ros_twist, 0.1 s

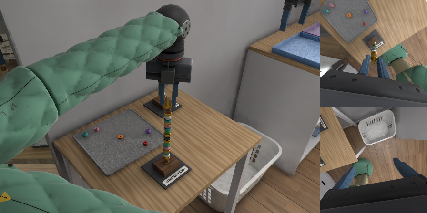R 594 -441 363, 0 0 -100, 0 -100 0, 110. L 577 143 281, 0 0 -100, -70 -72 0, 21. Base. Camera 106 528 712, 64 -49 -60, -60 -80 1

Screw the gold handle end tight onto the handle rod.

right_twist: {linear: {x: 0.000, y: 0.000, z: 0.000}, angular: {x: 0.00, y: 0.00, z: 0.00}}
right_gripper: {position: 0.110}
left_twist: {linear: {x: 0.000, y: 0.000, z: 0.000}, angular: {x: 0.00, y: 0.00, z: 0.00}}
left_gripper: {position: 0.018}
cmd_vel: {linear: {x: 0.000, y: 0.000}, angular: {z: 0.00}}
